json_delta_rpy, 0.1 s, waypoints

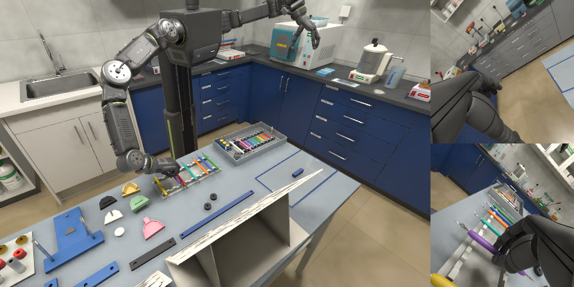R 332 -488 48, 7 22 -97, 29 93 23, 5, tips 12 31 104, 20 49 106, 6 49 105, -8 33 50, -18 34 45. L 539 179 439, 0 0 -100, -100 0 0, 81, tips 13 10 103, 18 -89 104, 3 -90 105, -11 -90 102, -24 -88 86. Base. Camera 828 -864 647, -48 64 -60, 80 60 0

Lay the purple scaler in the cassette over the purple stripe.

{"right": {"position": {"x": 7.2, "y": 21.5, "z": 22.4}, "rotation": {"roll": 0.2, "pitch": -0.1, "yaw": 0.0}, "grip": 0.00, "thumb": {"thumb_x": 2.1, "thumb_y": 13.6, "thumb_z": -5.2}, "index": {"index_x": -1.4, "index_y": -7.5, "index_z": -2.5}, "middle": {"middle_x": -1.4, "middle_y": -6.4, "middle_z": -3.4}, "ring": {"ring_x": -0.1, "ring_y": 0.1, "ring_z": -1.0}, "little": {"little_x": 0.1, "little_y": 0.7, "little_z": -1.0}}, "left": {"position": {"x": -0.2, "y": 0.8, "z": -0.1}, "rotation": {"roll": 0.0, "pitch": -0.1, "yaw": 0.0}}, "base": {"forward": -0.1, "left": 0.0, "turn_left": 0.0}}
